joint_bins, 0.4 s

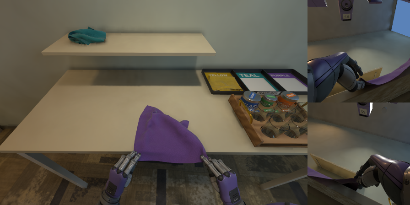R joints 59 54 -116 96 -106 -101 144, 348 -186 819, 91 37 -16, 15 6 99, 0, tips 14 53 121, 22 56 127, 5 35 117, -10 43 56. L joints 1 -1 -1 88 152 -67 -153, 360 66 808, 87 -49 -7, -7 4 -100, 14, tips 15 -32 124, 24 -61 125, 7 -61 125, -10 -40 66. Torso joints 413. Base. Head 0 46. Camera 173 0 1295, 70 0 -72, 0 -100 0

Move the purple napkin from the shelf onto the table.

128 128 128 128 128 128 128 0 128 128 128 128 128 128 128 128 128 128 128 128 128 128 128 128 128 128 128 7 128 125 128 128 133 128 128 132 128 128 128 128 128 128 128 128 128 128
